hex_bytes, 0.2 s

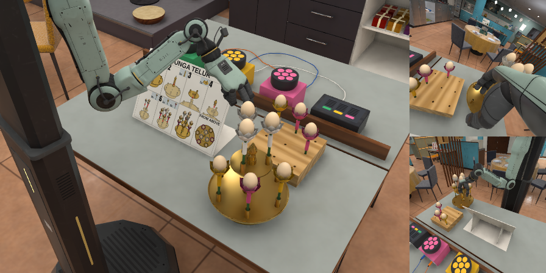R 103 769 1061, 15 98 13, 65 0 -76, 66, tips 19 13 148, 31 99 150, 8 98 150, -13 48 80. Base. Camera 1060, 0 66 75, 100 0 0

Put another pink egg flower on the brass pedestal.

9B48D585F80080A8106C7800800800800800800800800800800800800800800800
